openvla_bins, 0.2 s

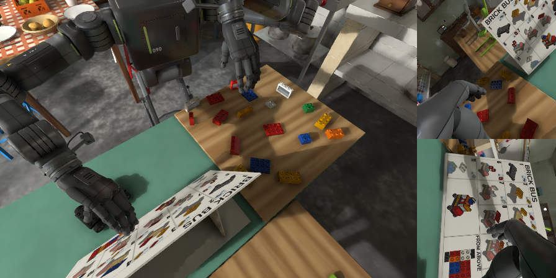R -227 186 450, 5 95 32, 98 1 -19, 96, tips 15 -12 123, 21 106 124, 4 106 125, -13 107 122, -28 104 102. L 71 -184 570, 1 54 84, -43 -76 49, 96, tips 15 12 123, 21 -106 124, 4 -106 125, -13 -107 122, -28 -104 102. Base. Camera 592, -1 -55 -84

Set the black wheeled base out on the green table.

107 120 138 171 146 147 255 128 128 128 128 128 128 128 128 128 128 128 128 128 128 128 128 128 128 128 128 128 255 128 128 128 128 128 128 128 128 128 128 128 128 128 128 128 128 128 128
